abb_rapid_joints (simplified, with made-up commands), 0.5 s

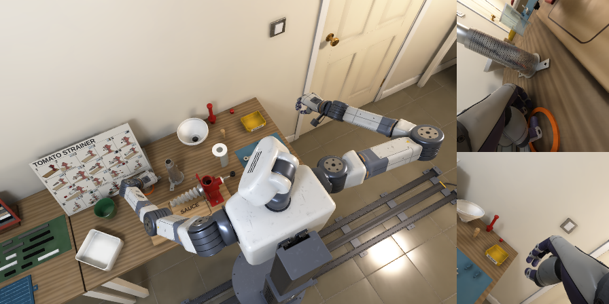R joints 80 101 -96 126 48 -21 40, 476 -398 1124, 37 8 -93, 91 19 38, 8, tips 15 35 125, 23 59 125, 6 59 125, -10 40 66, -22 39 60. L joints 39 28 -17 29 80 -61 -121, 627 386 798, 34 7 -94, -23 97 0, 9, tips 17 -30 106, 18 -65 107, 6 -44 75, -10 -40 66, -21 -39 59. Torso joints 839. Base. Camera -215 212 2270, 48 -16 -86, -43 -90 -7
T_ROB_R: MoveAbsJ [80.1,101.1,-96.2,125.7,47.7,-20.9,39.8], v10, fine, tool0;
T_ROB_R: g_MoveTo 8.4;
T_ROB_R: Set_thumb [15.5,35.3,124.6];
T_ROB_R: Set_index [23.4,58.7,125.3];
T_ROB_R: Set_middle [6.1,58.8,125.4];
T_ROB_R: Set_ring [-9.6,40.2,66.3];
T_ROB_R: Set_little [-21.6,39.2,60.0];
T_ROB_L: MoveAbsJ [39.1,27.6,-16.9,29.0,79.8,-61.2,-121.2], v10, fine, tool0;
T_ROB_L: g_MoveTo 9.2;
T_ROB_L: Set_thumb [17.0,-29.9,106.1];
T_ROB_L: Set_index [17.6,-64.6,107.4];
T_ROB_L: Set_middle [6.4,-43.5,74.6];
T_ROB_L: Set_ring [-9.7,-40.2,66.5];
T_ROB_L: Set_little [-20.8,-38.9,59.2];
Set_torso [839.5];
Set_base [0.0,0.0,0.0];

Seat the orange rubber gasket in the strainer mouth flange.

T_ROB_R: MoveAbsJ [80.1,101.0,-96.2,125.7,47.6,-21.0,39.8], v10, fine, tool0;
T_ROB_R: g_MoveTo 8.7;
T_ROB_R: Set_index [24.0,59.0,125.3];
T_ROB_R: Set_middle [6.1,58.7,125.4];
T_ROB_R: Set_ring [-9.7,40.2,66.4];
T_ROB_R: Set_little [-21.4,39.2,60.1];
T_ROB_L: MoveAbsJ [39.3,27.5,-16.9,28.4,79.8,-61.1,-121.5], v10, fine, tool0;
T_ROB_L: g_MoveTo 5.3;
T_ROB_L: Set_thumb [17.0,-29.7,106.1];
T_ROB_L: Set_index [18.2,-57.0,107.7];
T_ROB_L: Set_middle [6.3,-43.6,74.7];
T_ROB_L: Set_ring [-9.8,-40.5,66.1];
T_ROB_L: Set_little [-20.9,-38.9,59.9];
Set_base [0.0,-0.2,0.0];
